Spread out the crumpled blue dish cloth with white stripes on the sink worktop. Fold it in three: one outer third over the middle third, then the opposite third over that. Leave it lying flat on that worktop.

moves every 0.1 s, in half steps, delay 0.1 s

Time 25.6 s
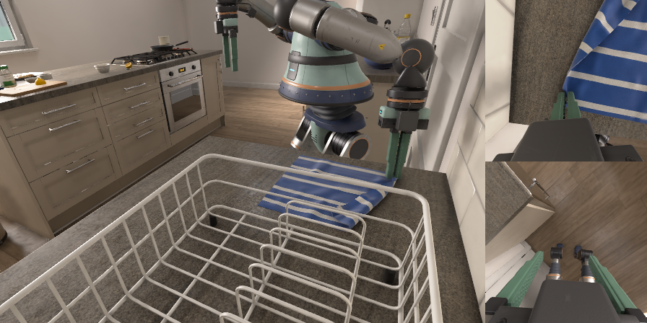C528 R488539489500600500470500595080e492479560 L574581375496598483404500527003e527500432

L486474508501510502500
L476458512500518500495
L464452520500526500500
L457460524500532500500
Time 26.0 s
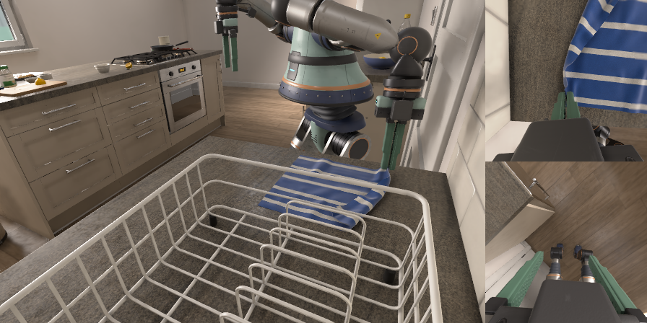C528 R488539489500600500470500595080e492479560 L570575378494599484407500536002e526497435

L453470525500534500500
L455482526500534500500
L455490526500534500500
L453498527500536500500
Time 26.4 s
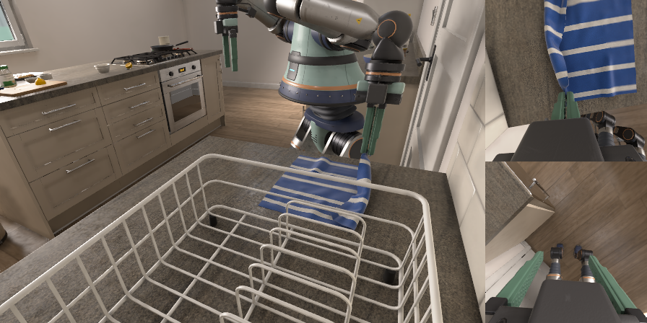C528 R488539489500600500470500595080e492479560 L560569383490598486419500558002e522492444

L451508527502536499500
L453520525502534501500
L458532523501530502500
L472538518500522500500
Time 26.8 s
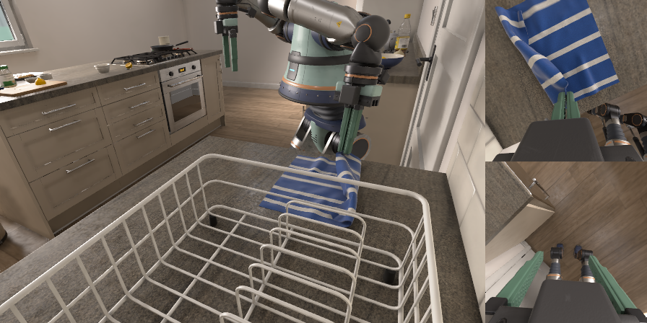C528 R488539489500600500470500595080e492479560 L549572389486599489436500577002e519492451

L482534511500514500500
L491520504
hold
hold
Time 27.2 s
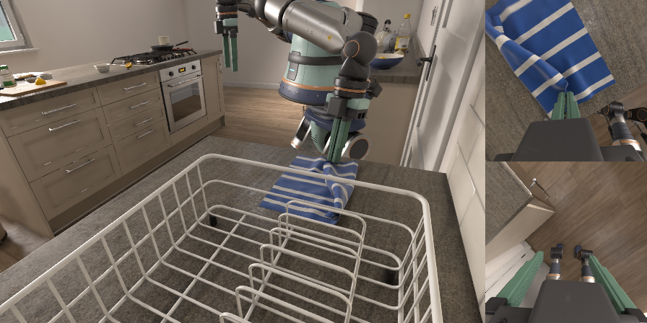C528 R488539489500600500470500595080e492479560 L546578391486598491443500582002e517495453

hold
hold
L501500502500500500516
L497500505
L492500510
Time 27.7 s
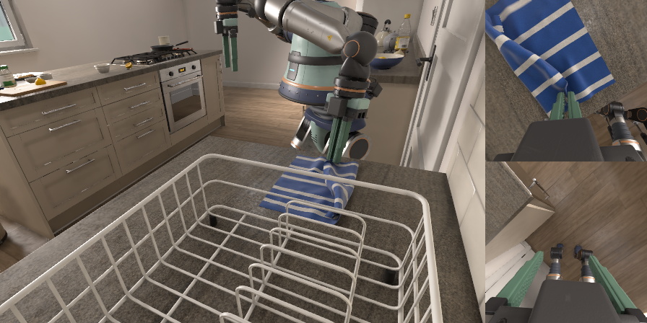C528 R488539489500600500470500595080e492479560 L546578391486598491443500582005e517495453

L488500516
L481500522
L481496522
L486478502
